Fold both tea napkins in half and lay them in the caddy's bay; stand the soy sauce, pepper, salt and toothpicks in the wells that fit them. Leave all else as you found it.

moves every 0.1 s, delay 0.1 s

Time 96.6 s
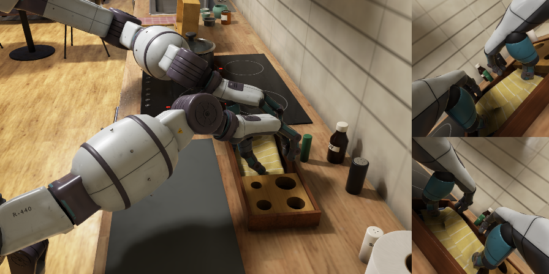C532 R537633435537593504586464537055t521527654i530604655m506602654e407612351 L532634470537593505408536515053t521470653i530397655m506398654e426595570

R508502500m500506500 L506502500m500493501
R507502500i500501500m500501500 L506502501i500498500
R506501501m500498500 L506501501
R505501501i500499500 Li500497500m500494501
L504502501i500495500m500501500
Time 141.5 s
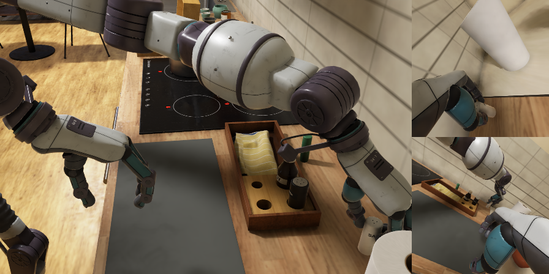C532 R459608376510600501599490504068t521513654i530602654m506602654e353594294 L571622372520596518433500574021t522466653i530423654m506428654e460557457

L491483503500501500500
L487487505500502500500
L483492508499502501500i499509497m501506497e510499535
L480496510500503501500
L478497509500503501500
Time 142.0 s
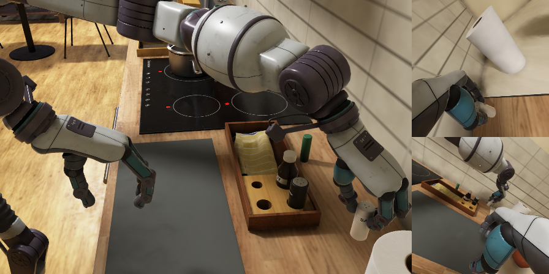C532 R459608376510600501599490504068t521513654i530602654m506602654e353594294 L565615374520596517434500575020t522465653i530423654m505427655e464555471

L477499508500503501500
L476500508500503501500
L476500509500503501500
L476500509500503501500e502501526
L477501509500503501500e502500524
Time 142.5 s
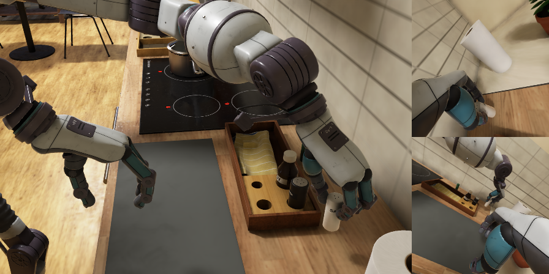C532 R459608376510600501599490504068t521513654i530602655m506602654e353594294 L554614378521596516438500579020t522466654i529423654m506428654e467557487

L477500509500503501500e501500524
L477501510500502501500
L478500511500502501500
L479501514500503501500
L481502516500503501500
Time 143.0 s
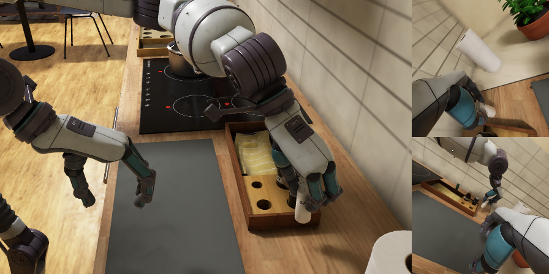C532 R459608376510600501599490504068t521513654i530602655m506602654e353594294 L542614383522596515442500581020t522466654i529423654m506428654e467558500

L483502517500502501500
L484501517500502501500
L485502517500502501500
L487503515e498499519
L490504513501501501500
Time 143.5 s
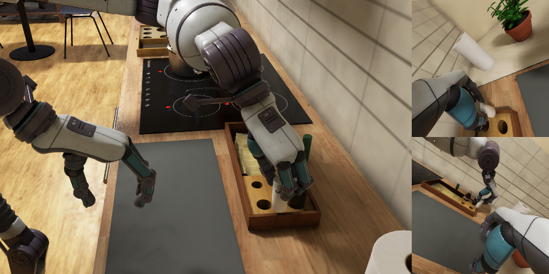C532 R459608376510600501599490504068t521513654i530602654m506602654e353594294 L532615392522596514446501584020t522466654i529423654m506428654e466560513

L492504511
L494506509500501500500
L496506508
L498504507
L498502504500500501500
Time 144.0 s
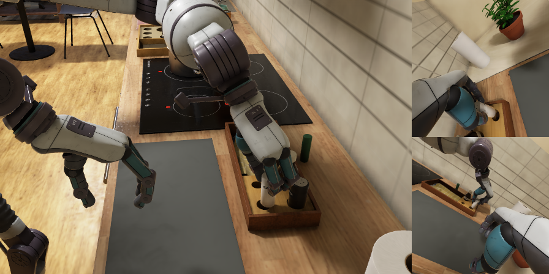C532 R459608376510600501599490504068t521513654i530602654m506602654e353594294 L528618397523596514447500585020t522466654i529423654m506428654e465561520

L499501502
hold
L500500500
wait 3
L500500500500500501500
L500500500500500502500
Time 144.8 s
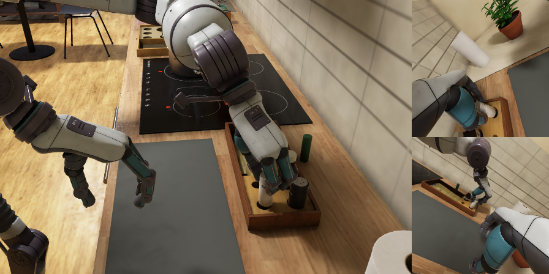C532 R459608376510600501599490504068t521513654i530602654m506602654e353594294 L528618399522597514447500585020t522466654i529423654m506428654e464561521

L500500500500500503500
L500501500500500503500
L500502500
L500503500t499486496i500508498m501505498
L500503500
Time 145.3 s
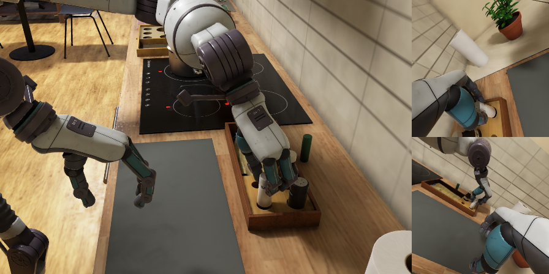C532 R459608376510600501599490504068t521513654i530602654m506602654e353594294 L528619399518597514447498585020t522466654i529423654m506428654e464561521

L500503500
L500503500
L500504500
L500507501
L500500500
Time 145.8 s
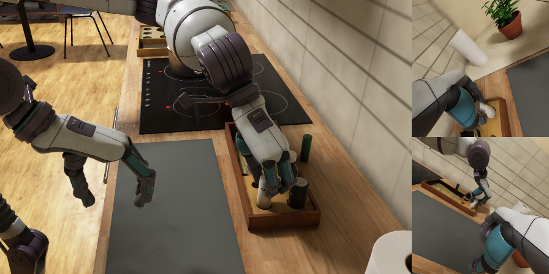C532 R459608376510600501599490504068t521513654i530602655m506602654e353594294 L528620399518597514447498585020t521465653i530423654m506427655e464562520

L501499501
hold
hold
hold
hold
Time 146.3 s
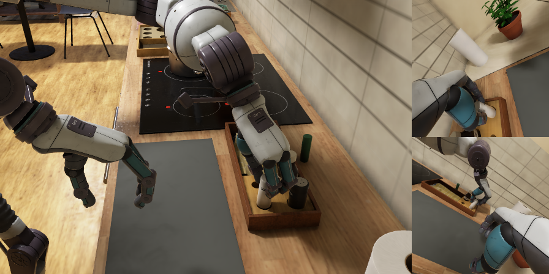C532 R459608376510600501599490504068t521513654i530602655m506602654e353594294 L528620399518597514447498585020t521465653i530423654m506427655e464562521

L500500500499500500500
L500500501498500500500
L500499501497500499500
L500498501497500499500
L500499501497500500500t501487497i500509497m500507497
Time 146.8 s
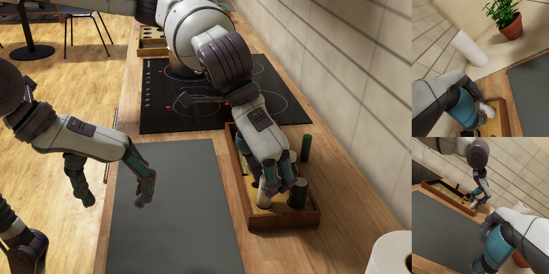C532 R459608376510600501599490504068t521513654i530602654m506602654e353594294 L528620399518598512447500585020t521465653i530423654m506427655e464563522

hold
hold
L500501500
L500502500
L499503500
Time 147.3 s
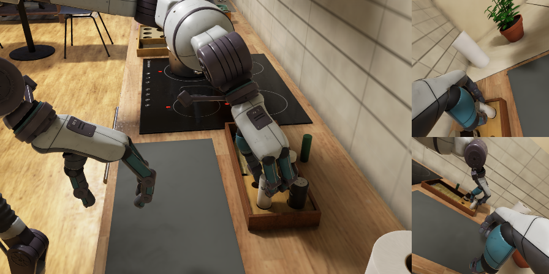C532 R459608376510600501599490504068t521513654i530602654m506602654e353594294 L528620399518598509447502585020t521466653i530424654m506427655e463564523

L500503500
L500505500
L500506500
L500506500
L501505500
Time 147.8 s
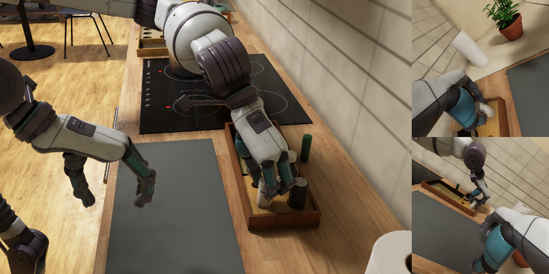C532 R459608376510600501599490504068t521513654i530602655m506602654e353594294 L528622399518598509447502585020t521466653i530424654m506427655e463565523

L500505500
L500505500
L500504500
L500504500
L499504500
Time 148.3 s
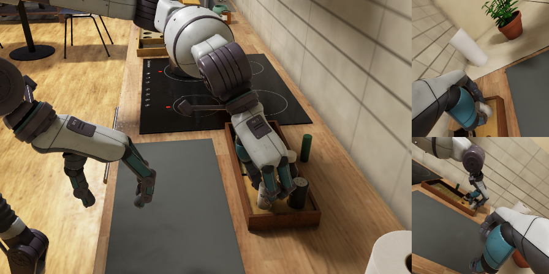C532 R459608376510600501599490504068t521513654i530602655m506602654e353594294 L528625399518598509447502585020t521466653i530424654m506427655e463566523

L499504500
L500503500t502486497
L501503500
L501504499
L500505499
